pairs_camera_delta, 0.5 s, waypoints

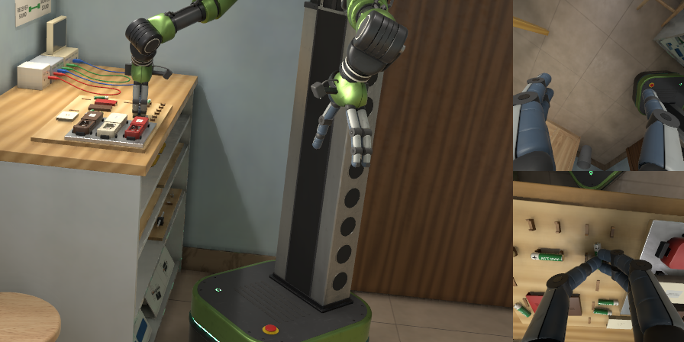R -332 -171 2158, -10 94 32, 13 34 -93, 0, tips 0 -4 145, 12 7 146, -12 7 146. L 158 -40 1463, -13 97 21, -48 -25 84, 126, tips 0 75 145, 12 -74 147, -12 -74 147. Base. Camera 1413, 10 -94 -33

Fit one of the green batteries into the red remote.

R: position x=+36 y=+5 z=+3 rotation rx=-0.1 ry=+3.2 rz=+0.8 thumb thumb_x=+0 thumb_y=+4 thumb_z=-2 index index_x=+0 index_y=-5 index_z=-1 middle middle_x=+0 middle_y=-4 middle_z=-2 | L: position x=+0 y=+0 z=+0 | base forward=+0 left=+0 turn_left=+0.0
